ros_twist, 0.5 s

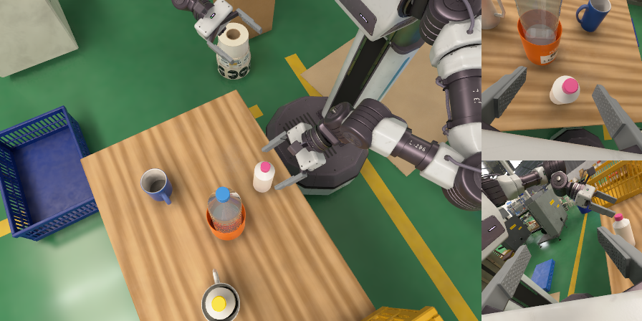R 411 -79 305, -31 95 -7, 91 27 -30, 104. L 491 241 193, 66 -14 -73, -21 -98 0, 103. Camera 719 476 996, -18 -34 -92, -88 47 0

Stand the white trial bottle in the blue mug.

right_twist: {linear: {x: 0.000, y: 0.000, z: 0.000}, angular: {x: 0.00, y: 0.00, z: 0.00}}
right_gripper: {position: 0.104}
left_twist: {linear: {x: -0.056, y: -0.021, z: -0.043}, angular: {x: 0.00, y: 0.01, z: -0.04}}
left_gripper: {position: 0.103}
